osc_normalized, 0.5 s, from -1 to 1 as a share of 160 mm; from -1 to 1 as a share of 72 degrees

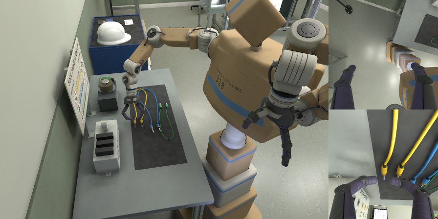R 405 -383 29, 16 44 -88, -94 35 0, 23, tips 0 -20 130, 0 19 131. L 256 318 473, 0 0 -100, 0 -100 0, 126, tips 0 75 146, 0 -74 147. Base. Camera 696 582 975, -34 -67 -66, -89 46 -1

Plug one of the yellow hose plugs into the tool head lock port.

[0.010, 0.000, -0.084, 0.004, -0.001, -0.003, 0.64, 0.000, 0.000, 0.000, 0.000, 0.000, 0.000, 0.000, 0.000, 0.000, 0.000, 0.000, 0.000, -1.00, 0.000, 0.000, 0.000, 0.000, 0.000, 0.000, 0.000, 0.000, 0.000]
